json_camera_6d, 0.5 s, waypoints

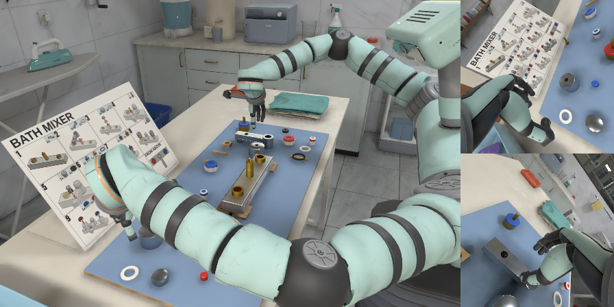R 90 -107 1162, 3 86 50, 39 -47 79, 46, tips 13 11 105, 18 69 105, 4 69 105. L -198 142 650, 3 86 50, 57 40 -72, 32, tips 13 -9 91, 13 -69 91, 5 -37 63. Base. Camera 587, -3 -87 -50
{"right": {"position": [0.090, -0.107, 1.162], "rotation": [-0.919, -0.175, 0.353, 0.393, -0.471, 0.790], "gripper": 0.046, "thumb": [0.013, 0.011, 0.105], "index": [0.018, 0.069, 0.105], "middle": [0.004, 0.069, 0.105]}, "left": {"position": [-0.198, 0.142, 0.650], "rotation": [0.821, -0.308, 0.481, 0.571, 0.397, -0.719], "gripper": 0.032, "thumb": [0.013, -0.009, 0.091], "index": [0.013, -0.069, 0.091], "middle": [0.005, -0.037, 0.063]}, "base": [0.000, 0.000, 0.000]}

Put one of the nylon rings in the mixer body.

{"right": {"position": [0.090, -0.106, 1.162], "rotation": [-0.919, -0.174, 0.353, 0.393, -0.471, 0.790], "gripper": 0.046, "thumb": [0.013, 0.010, 0.105], "index": [0.018, 0.069, 0.105], "middle": [0.004, 0.069, 0.105]}, "left": {"position": [-0.211, 0.256, 0.726], "rotation": [0.821, -0.304, 0.484, 0.571, 0.397, -0.719], "gripper": 0.032, "thumb": [0.013, -0.009, 0.091], "index": [0.013, -0.069, 0.092], "middle": [0.005, -0.037, 0.062]}, "base": [0.000, 0.000, 0.000]}
